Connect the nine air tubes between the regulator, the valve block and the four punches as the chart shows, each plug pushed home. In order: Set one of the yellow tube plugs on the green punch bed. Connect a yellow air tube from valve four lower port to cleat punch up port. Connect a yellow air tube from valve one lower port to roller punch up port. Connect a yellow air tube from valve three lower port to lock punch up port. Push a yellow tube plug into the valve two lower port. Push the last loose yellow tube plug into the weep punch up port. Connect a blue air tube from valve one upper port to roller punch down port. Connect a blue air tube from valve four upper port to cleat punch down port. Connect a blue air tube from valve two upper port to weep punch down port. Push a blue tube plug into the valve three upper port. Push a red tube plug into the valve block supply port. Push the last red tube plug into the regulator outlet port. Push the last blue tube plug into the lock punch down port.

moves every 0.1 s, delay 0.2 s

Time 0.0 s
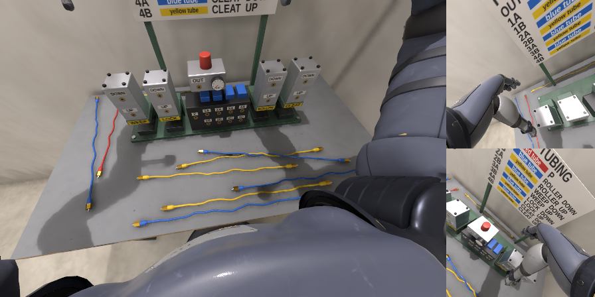C559 R521520345500600500469500595096t515488623i521606624m504606625r487607622l472604602e589525322 L427523350500600500531500405096t515512623i521394624m504394625r487393622l472396602e400533284

hold
Lm500502500
Li498500500m500519499r500511501l500502501
Li496500500m500544485r500542494l502524507
Li495500500m501555462r502563467l506554496
Lm502540457r503550448l507560468
Li498500500m502517470l505537455
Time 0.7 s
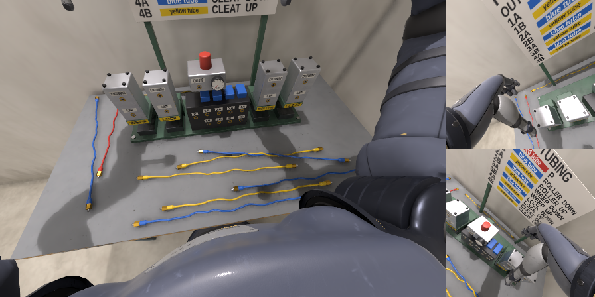C559 R521520345500600500469500595096t515488623i521606624m504606625r487607622l472604602e589525322 L427523350500600500531500405085t515512623i518395624m504429617r487424620l473412608e400533284

Ll501511465
Lm500501494l500500486
Lm500500495r500499495l500499494
Rm500498500
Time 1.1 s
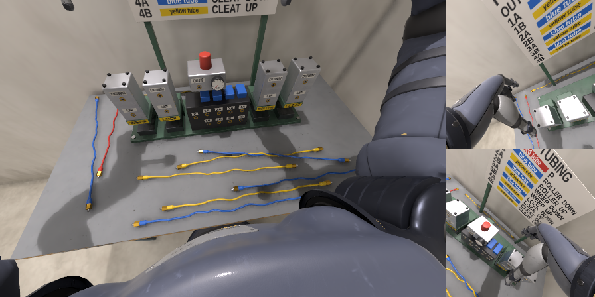C559 R521520345500600500469500595096t515488623i521606624m504606625r487607622l472604602e589525322 L427523350500600500531500405071t515512623i515395624m506457579r490461571l478462564e400533284

Ri498500500m500481499r500489501l500498501 Lr500500498
Ri496500500m500456485r500458494l502476507 Lr500500499
Ri495500500m502445462r502437467l506446496
Rm502460457r503450448l507440468
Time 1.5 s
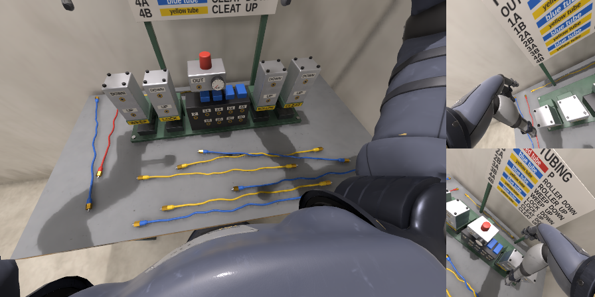C559 R521520345500600500469500595096t515488623i521606624m504600625r487604622l472604603e589525322 L427523350500600500531500405072t515512623i515394624m506457574r490460567l479461560e400533284

Ri498500500m502483470l505463455
Rl501489465
Rm500499494l500500486
Rm500500495r500501495l500501494
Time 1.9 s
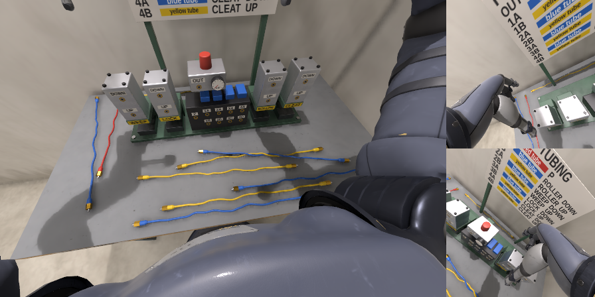C559 R521520345500600500469500595071t515488623i516605624m506544580r490539572l479538570e589525322 L427523350500600500531500405072t515512623i515394624m506457574r490460566l479461560e400533284

R500498500 L500498500
R500492500r500500498e500492500 L500492500e500492500
R500484499r500500499e500483500 L500483499e500484500
R500477499e499478500 L500477499e500478500
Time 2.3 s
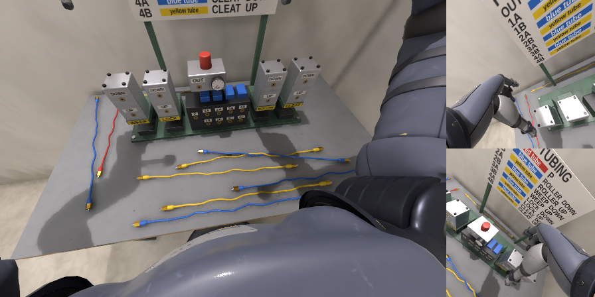C559 R521520345500600500469500595072t515488623i515605624m506543574r490540567l479539560e589525322 L427523350500600500531500405072t515512623i515394624m506457574r490460566l479461560e400533284

R500474499e498477500 L500475499e502476500
R500477500e499479500 L500477500e501478500
R500480500e500480500 L500479500e500479500
R500480500e500480500 L500480500e500480500
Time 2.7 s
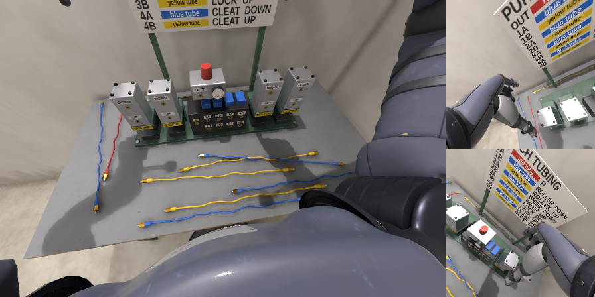C559 R521518345500600500469500595072t515488623i515606624m506543574r490540566l479539560e588525322 L427521350500600500531500405072t515512623i515394624m506457574r490460566l479461560e400533284

R500481500e500481500 L500481500e500481500
R500481500e500481500 L500481500e500481500
R500482500e500481500 L500482500e500482500
R500484500e501483500 L500485500e499484500
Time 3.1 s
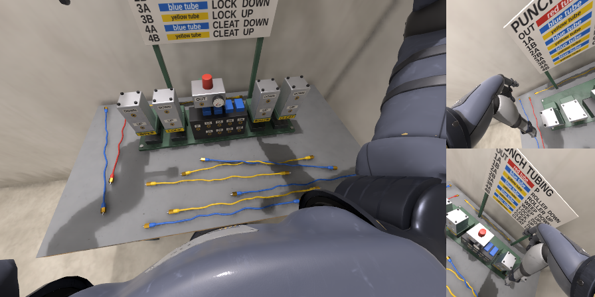C559 R521518345500600500469500595072t515488623i515606624m506543574r490540566l479539560e588525322 L427521350500600500531500405072t515512623i515394624m506457574r490460566l479461560e401533284

R500491500e503488500 L500491500e497489500
hold
hold
R500499500 L500500500
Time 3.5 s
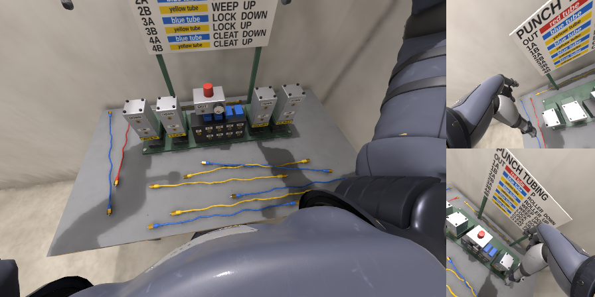C559 R521520345500600500469500595072t515488623i515606624m506543574r490540566l479539560e589525322 L427523350500600500531500405072t515512623i515394624m506457574r490460566l479461560e400534284

hold
hold
B504500500
B516500500
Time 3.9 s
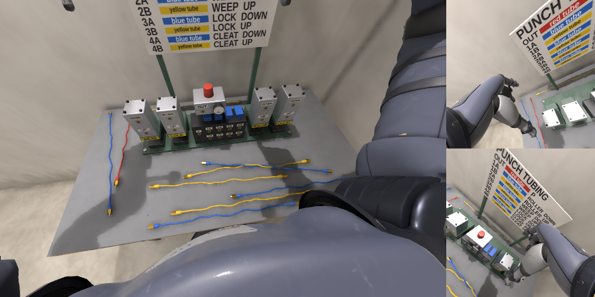C559 R521520345500600500469500595072t515488623i515606624m506543574r490540566l479539560e589525322 L427523350500600500531500405072t515512623i515394624m506457574r490460566l479461560e400533284

B531500500
B542500500
B546500500
B542500500
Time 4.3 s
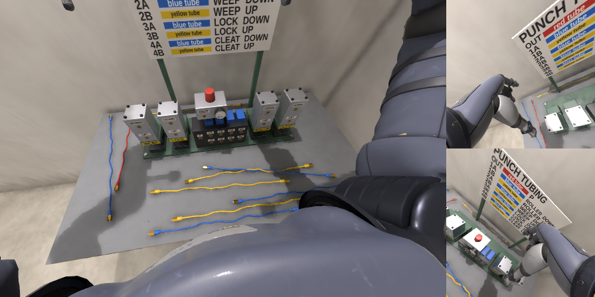C558 R521520345500600501469499595072t515488623i515606624m506543574r490540566l479539560e589525322 L427522350500600501531501405072t515512623i515394624m506457574r490460566l479461560e400534284

B531500500
B515500500
hold
hold
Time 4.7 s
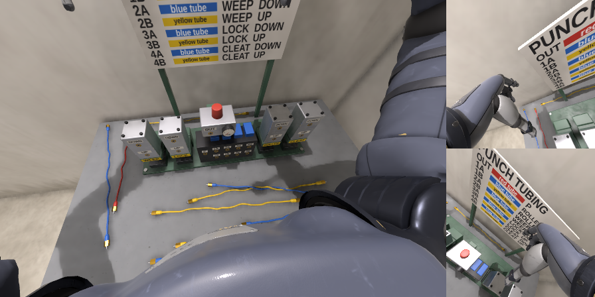C559 R521521345500600499469501595072t515488623i515606624m506543574r490540566l479539560e590525318 L427524350500600499531499405072t515512623i515394624m506457574r490460566l479461560e401533280

hold
hold
hold
hold
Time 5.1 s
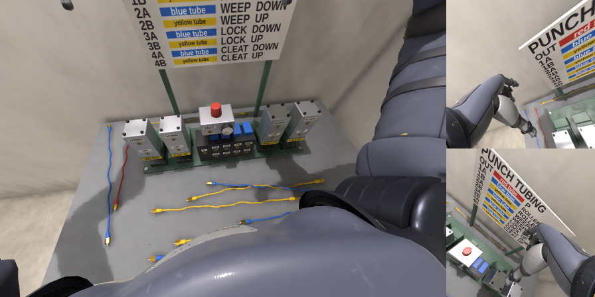C558 R521519345500600501469499595072t515488623i515606624m506543574r490540566l479539560e588525325 L427522350500600501531501405072t515512623i515394624m506457574r490460566l479461560e399534286

hold
hold
hold
L498506500t500498501i500502501e494502496
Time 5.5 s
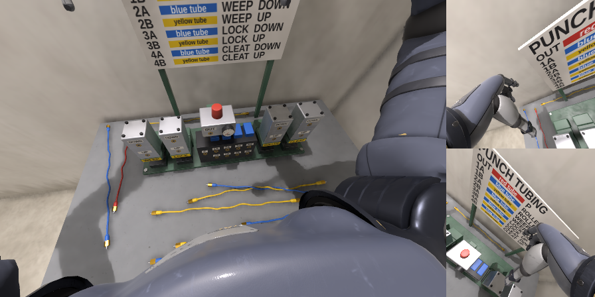C559 R521521345500600499469501595072t515488623i515606624m506543574r490540566l479539560e589525321 L427524350500600499531499405072t515512623i515394624m506457574r490460566l479461560e400533283

L494516506500501499500t500490502i500510502e487504492
L490523508501502498500t500488501i500512501e481507488
L489527505502502498500t500487501i500511500e478509485
L488533504502502497500e478515484
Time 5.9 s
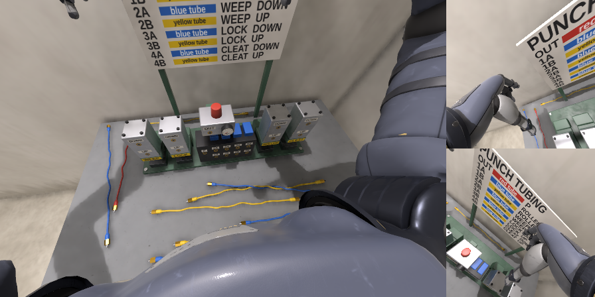C559 R521520345500600500469500595072t515488623i515606624m506543574r490540566l479539560e589525322 L425528351501600500530500405063t515507624i515402626m506457574r490460566l479461560e397534282

L487536505502503497500i500509499e480523486
R500500500 L486539506502503497500t500497498i500512500e483528488
L485540506502502497500t500493499i500512500e484527487
L485540506502502497500t500490499i500512500e486528487
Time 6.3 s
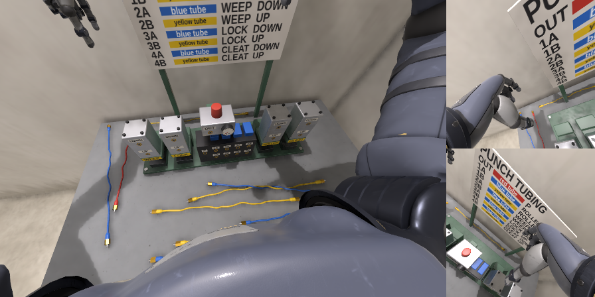C558 R521520345500600500469500595072t515488623i515606624m506543574r490540566l479539560e589525323 L420543354504600503527502404046t515496625i515414625m506457574r490460566l479461560e388542276

L487537506502503497500t500489500i500505500e489527487
L487537505502503497500t500489500i500505500e492529489
L486535506502503497500t500498500i500504499e493528488
L484538507502503498500t501485498i502519496m500500498r500500498l500500498
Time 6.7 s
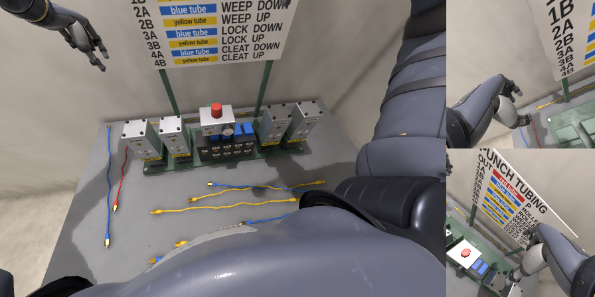C559 R521520345500600500469500595072t515488623i515606624m506543574r490540566l479539560e589525322 L414560356509599506523503403028t515485624i516427625m506457574r490460566l479461560e382554270

L484538508502502498500t500497500i499500500m500499500r499500500l501500500
L484538507502502497500t500497500i500500501m500500501r500500501
L486536506502503497500t499503501i498491502r500500501l500500501
L487537506502503497500
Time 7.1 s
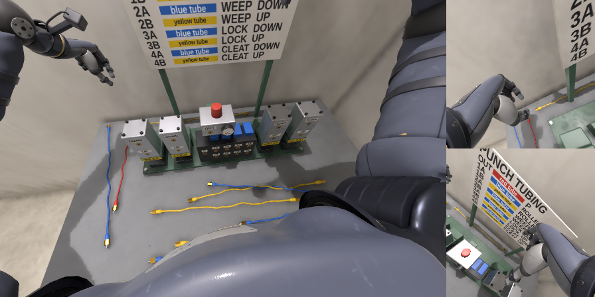C559 R521520345500600500469500595072t515488623i515606624m506543574r490540566l479539560e589525322 L408576360513599508519505402015t516475624i516435624m506456573r490460566l479461559e380564265

L488538507503502497500
L489538507502502498500i500499500
L490537507501501499500
L495537508501501499500
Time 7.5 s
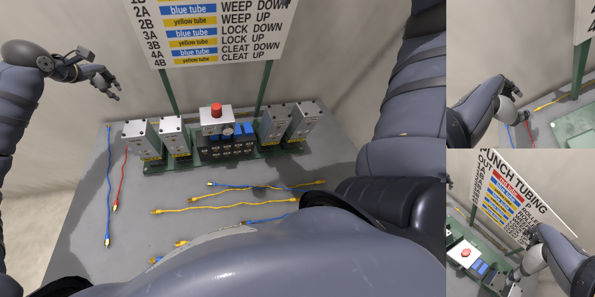C559 R521520345500600500469500595072t515488623i515606624m506543574r490540566l479539560e589525322 L402592363518598510515508401020t515478625i515429626m506457575r490460566l478461560e379573260

L499539509e505513499
L501540508
L502540507
L503539508
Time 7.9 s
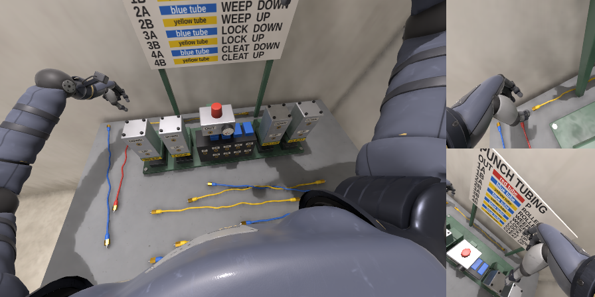C559 R521520345500600500469500595072t515488623i515606624m506543574r490540566l479539560e589525322 L400609366519598511514508401020t515478625i515429625m506457575r490460566l478461560e380580259

L504537508501500500500
L504533507
L504530506
L502524506
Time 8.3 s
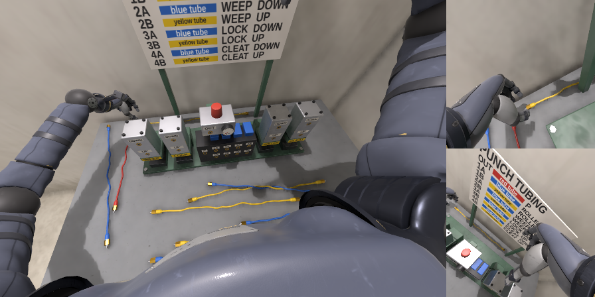C559 R521520345500600500469500595072t515488623i515606624m506543574r490540566l479539560e589525322 L401626370519597511514509401020t515478625i515429625m506457575r490460566l478461560e385586260

L501517505
L500509503
hold
hold
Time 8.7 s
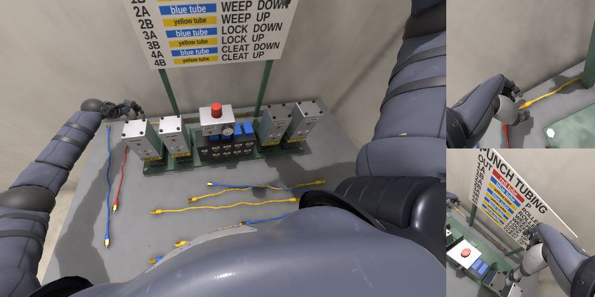C559 R521520345500600500469500595072t515488623i515606624m506543574r490540566l479539560e589525322 L402636372519597511514509401020t515478625i515429625m506457575r490460566l478461560e389590262

L500500499
hold
L500502501
L499504503
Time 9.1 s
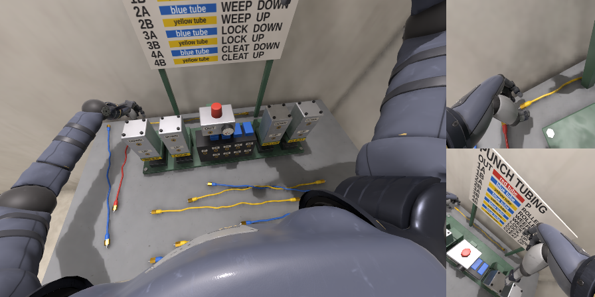C559 R521520345500600500469500595072t515488623i515606624m506543574r490540566l479539560e589525322 L402636372519597512514509401020t515478625i515429625m506457575r490460566l478461560e389590263

L499506504499500500500
L499507504
L499508505499500500500
L498510506
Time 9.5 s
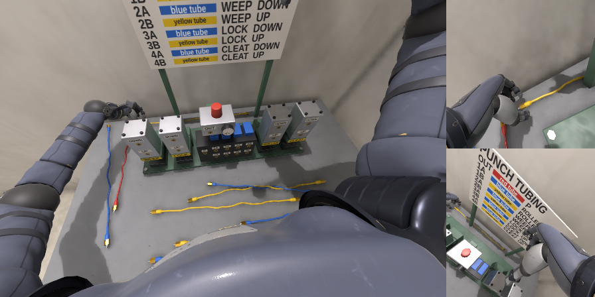C559 R521520345500600500469500595072t515488623i515606624m506543574r490540566l479539560e589525322 L402638373519598511514508401020t515478625i515429625m506457575r490460566l478461560e390591264

L499510505
L499510504499500500500
L499510502
L500509501
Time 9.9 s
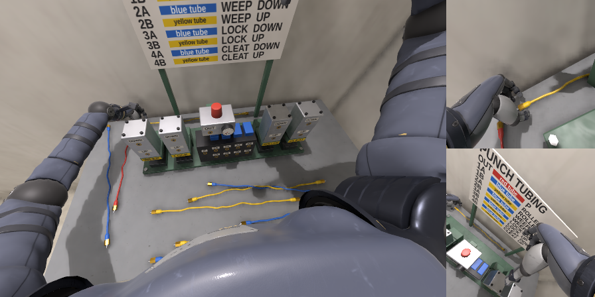C559 R521520345500600500469500595072t515488623i515606624m506543574r490540566l479539560e589525322 L401643376519598510514507401020t515478625i515429625m506457575r490460566l478461560e393591267

L500507500
L500505500
hold
hold
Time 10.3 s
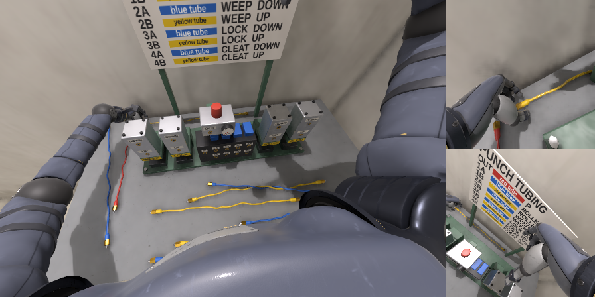C559 R521520345500600500469500595072t515488623i515606624m506543574r490540566l479539560e589525322 L401646376519598509514506401020t515478625i515429625m506457575r490460566l478461560e395592268

hold
Lt500494500i500505500
L500501500
Lt500494500i500506500
Lt500495500i500506500
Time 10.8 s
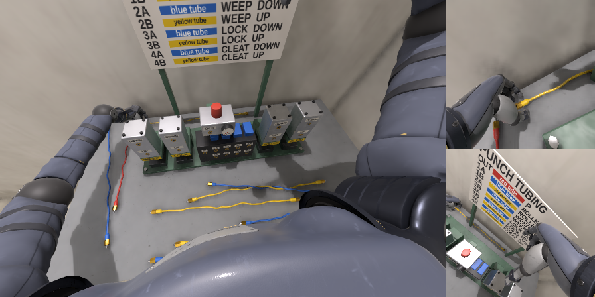C559 R521520345500600500469500595072t515488623i515606624m506543574r490540566l479539560e589525322 L401647376519598509514506401016t515475625i515431626m506457575r490460566l478461560e395592268

Lt500496500i500506500
Lt500496500i501506500
Lt500495500i501506500
Lt500495500i501506500
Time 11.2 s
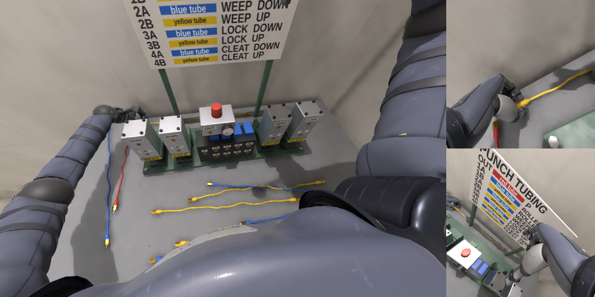C559 R521520345500600500469500595072t515488623i515606624m506543574r490540566l479539560e589525322 L401647376519598509514506401006t515469625i515439626m506457575r490460566l478461560e395592268

Lt500495500i501506500
Lt500492497i501509497m500500499
Lt502476490i504524488m500500497r500500497l501500498
Lt505462479i508536476
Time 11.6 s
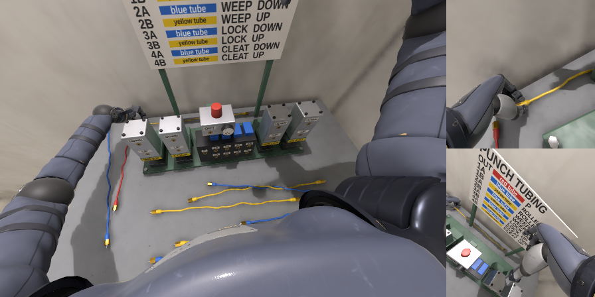C559 R521520345500600500469500595072t515488623i515606624m506543574r490540566l479539560e589525322 L401647376519598509514506401000t515465625i516443627m506457574r490460566l478461560e395592268

Lt505463479i507533478m500500497r500500497l501500497
Lt505469483i506528482m500500497r500500497
Lt505476488i504521488m500500497r500500497l501500497
Lt506482492i503516492m500500497r500500497
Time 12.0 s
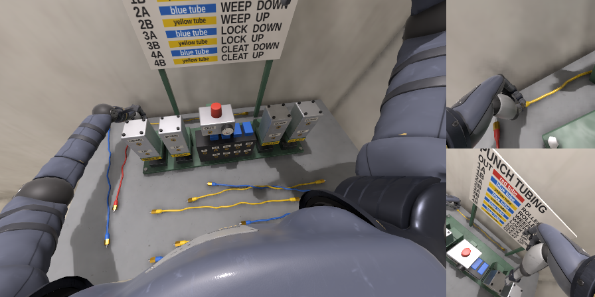C558 R521520345500600500469500595072t515488623i515606624m506543574r490540566l479539560e588525323 L401646377519598509514507401000t512457622i518453622m506457571r490460563l479461557e395592269

L498504499t503505503i498493504m500500505r500500504l500500504
Li499495504
Lt503499501i499498502
Lt504478492i503515493m500500499r500499500l500500499
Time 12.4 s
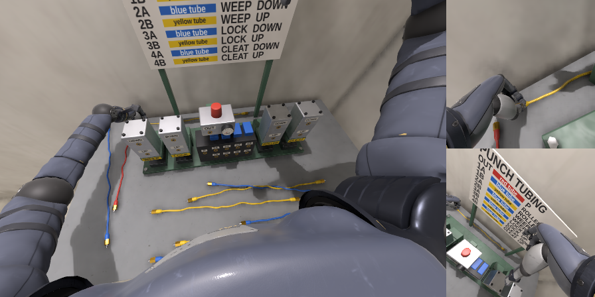C558 R521520345500600500469500595072t515488623i515606624m506543574r490540566l479539560e588525323 L401645377520598510514507401000t513461624i517452624m506457571r490460563l479461557e395592269

Lt506462481i506530481m500500497r500500497l500500497
Lt508457474i509536473m500500497l501500497
Lm500500497r500500497l501499497
Lt510463478i507531478m500500497r500500497
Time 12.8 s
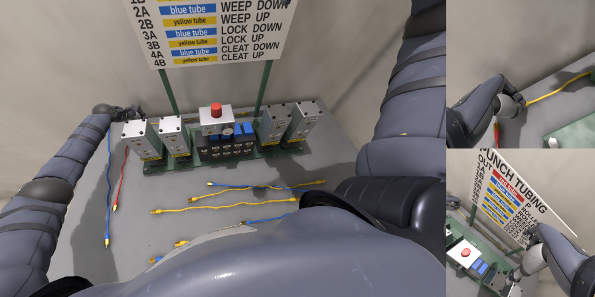C559 R521520345500600500469500595072t515488623i515606624m506543574r490540566l479539560e589525323 L401645377520598510514507401000t511458623i518453624m506457572r490460563l479461557e395592268

Lt510478486i503513490m500500497r500500497l500500498
Lt510478487i503513490m500500497r500500497l500500498
Lt510482490i503511492m500500497l500500498
Lt510481490i503513491m500500497r500499498l500499498
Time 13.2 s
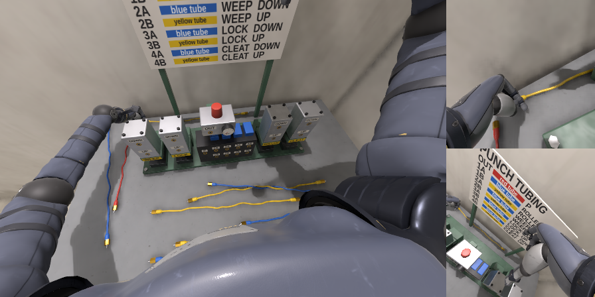C559 R521520345500600500469500595072t515488623i515606624m506543574r490540566l479539560e589524322 L401647376519598509514506401000t509443616i520468616m506454569r491460560l479460554e395592268

Lt509481489i503514490m500500497
L500498500t509480488i503515488r499499499l500499499
L500494500r499499499l500499499
L500491500t510480487i504516487
